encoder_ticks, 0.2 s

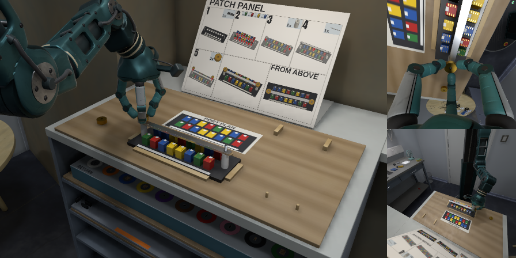R joints 7 18 84 -25 -71 -140, 529 -94 79, 0 1 -100, -71 71 0, 26, tips 0 -22 153, 18 10 151, -18 10 152. Torso joints 827. Base. Camera -178 -289 464, 86 9 -51, 10 -99 0
2123,2252,3008,1767,1241,455,26,0,-22,153,18,10,151,-18,10,152,827,0,0,2048

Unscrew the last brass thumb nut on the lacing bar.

2092,2305,2924,1631,1092,767,32,0,-26,152,22,12,151,-23,13,152,827,0,0,2048
